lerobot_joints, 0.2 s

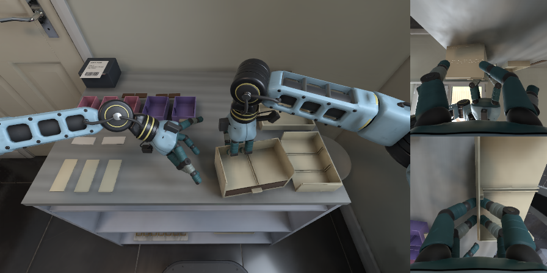R joints 78 34 -82 107 -99 94 62, 432 -85 78, -1 1 -100, -98 -18 0, 0, tips 19 -8 130, 19 7 131, -19 7 131, -19 -8 131. L joints 82 54 -99 115 -63 36 40, 412 16 93, -1 -78 -62, 100 -1 0, 50, tips 19 8 131, 19 -58 134, -19 -94 113, -19 93 114. Torso joints 630. Base. Head 0 53. Camera 128 0 532, 60 0 -80, 0 -100 0
{"right_j1.pos": 77.8, "right_j2.pos": 34.0, "right_j3.pos": -81.6, "right_j4.pos": 106.8, "right_j5.pos": -99.0, "right_j6.pos": 93.9, "right_j7.pos": 61.6, "right_grip.pos": 0, "right_thumb_x.pos": 18.6, "right_thumb_y.pos": -7.9, "right_thumb_z.pos": 130.2, "right_index_x.pos": 18.6, "right_index_y.pos": 6.9, "right_index_z.pos": 130.6, "right_middle_x.pos": -18.6, "right_middle_y.pos": 6.9, "right_middle_z.pos": 131.0, "right_ring_x.pos": -18.6, "right_ring_y.pos": -7.9, "right_ring_z.pos": 130.7, "left_j1.pos": 81.6, "left_j2.pos": 53.8, "left_j3.pos": -98.5, "left_j4.pos": 115.3, "left_j5.pos": -63.4, "left_j6.pos": 36.3, "left_j7.pos": 39.6, "left_grip.pos": 45, "left_thumb_x.pos": 18.6, "left_thumb_y.pos": 8.1, "left_thumb_z.pos": 131.3, "left_index_x.pos": 18.6, "left_index_y.pos": -58.3, "left_index_z.pos": 134.1, "left_middle_x.pos": -18.6, "left_middle_y.pos": -94.1, "left_middle_z.pos": 113.0, "left_ring_x.pos": -18.6, "left_ring_y.pos": 93.4, "left_ring_z.pos": 113.6, "t1.pos": 630.3, "forward.pos": 0.0, "left.pos": 0.0, "turn_left.pos": 0.0, "pan.pos": -0.1, "tilt.pos": 52.7}

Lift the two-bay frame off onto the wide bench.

{"right_j1.pos": 78.0, "right_j2.pos": 33.5, "right_j3.pos": -81.3, "right_j4.pos": 105.1, "right_j5.pos": -98.9, "right_j6.pos": 94.1, "right_j7.pos": 63.4, "right_grip.pos": 0, "right_thumb_x.pos": 18.5, "right_thumb_y.pos": 11.7, "right_thumb_z.pos": 119.2, "right_index_x.pos": 18.6, "right_index_y.pos": -21.3, "right_index_z.pos": 112.1, "right_middle_x.pos": -18.6, "right_middle_y.pos": -22.4, "right_middle_z.pos": 111.5, "right_ring_x.pos": -18.6, "right_ring_y.pos": 21.6, "right_ring_z.pos": 111.4, "left_j1.pos": 81.5, "left_j2.pos": 53.8, "left_j3.pos": -98.5, "left_j4.pos": 115.3, "left_j5.pos": -63.4, "left_j6.pos": 36.3, "left_j7.pos": 39.6, "left_grip.pos": 45, "left_thumb_x.pos": 18.6, "left_thumb_y.pos": 8.6, "left_thumb_z.pos": 131.9, "left_index_x.pos": 18.6, "left_index_y.pos": -58.0, "left_index_z.pos": 134.2, "left_middle_x.pos": -18.6, "left_middle_y.pos": -94.2, "left_middle_z.pos": 112.9, "left_ring_x.pos": -18.6, "left_ring_y.pos": 94.2, "left_ring_z.pos": 113.2, "t1.pos": 630.3, "forward.pos": -0.1, "left.pos": 0.1, "turn_left.pos": 0.0, "pan.pos": -0.1, "tilt.pos": 52.7}
